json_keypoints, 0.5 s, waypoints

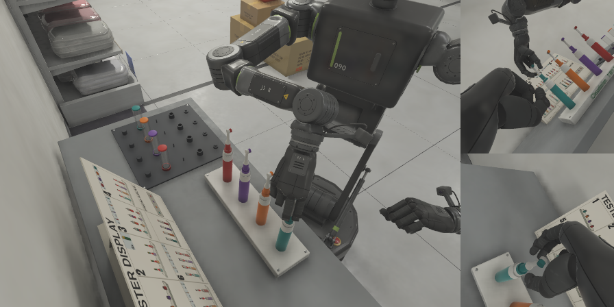R 535 65 202, 0 1 -100, 97 24 0, 28, tips 14 25 124, 24 69 125, 7 69 125, -10 40 66, -21 39 60. L 388 250 117, 55 -57 -61, -25 58 -77, 0, tips 35 -65 102, 21 -42 64, 6 -40 64, -10 -38 59, -22 -37 55. Base. Camera 916 159 741, -57 -40 -72, -59 80 2
{"right": {"points": [535.6, 64.2, 322.1, 511.8, 59.0, 202.1, 558.6, 70.7, 202.0], "thumb": [14.5, 25.4, 124.1], "index": [24.3, 68.8, 125.1], "middle": [6.6, 68.5, 124.9], "ring": [-10.3, 40.1, 65.8], "little": [-21.5, 38.9, 59.6]}, "left": {"points": [321.7, 318.3, 190.0, 385.4, 255.6, 109.4, 390.4, 243.9, 124.9], "thumb": [34.7, -65.1, 102.2], "index": [20.7, -42.2, 63.7], "middle": [5.8, -39.8, 64.2], "ring": [-9.9, -37.7, 58.8], "little": [-22.1, -37.4, 54.9]}, "base": [0.0, 0.0, 0.000]}

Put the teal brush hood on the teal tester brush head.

{"right": {"points": [528.2, 42.5, 384.0, 503.6, 37.0, 264.0, 551.7, 49.0, 263.9], "thumb": [15.1, 24.9, 124.1], "index": [24.2, 68.7, 125.0], "middle": [6.6, 69.5, 124.9], "ring": [-10.4, 40.8, 65.1], "little": [-21.0, 38.6, 59.0]}, "left": {"points": [321.7, 318.6, 190.0, 385.4, 256.0, 109.3, 390.4, 244.3, 124.8], "thumb": [34.7, -64.9, 101.4], "middle": [5.8, -39.8, 64.1], "ring": [-10.0, -37.7, 58.7], "little": [-21.7, -37.1, 54.9]}, "base": [-0.1, 0.0, 0.000]}
